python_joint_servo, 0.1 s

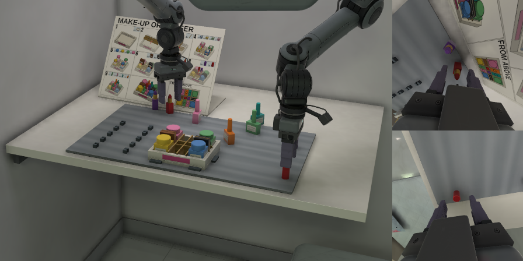R joints 48 29 -132 123 -49 -63 111, 59 -155 69, 0 0 -100, 89 -45 0, 56. L joints 64 6 -103 42 -61 -6 150, 543 109 63, 0 0 -100, 38 -92 0, 49. Torso joints 584. Base. Camera -1319 312 767, 90 -14 -40, -14 -99 3
right.servo_j([0.844, 0.502, -2.303, 2.148, -0.859, -1.102, 1.945])
right.gripper.move(0.056)
left.servo_j([1.116, 0.108, -1.794, 0.732, -1.058, -0.108, 2.612])
left.gripper.move(0.049)
torso.move(0.584)
base.move(0.000, 0.000, 0.000)

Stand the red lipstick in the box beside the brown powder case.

left.gripper.move(0.047)
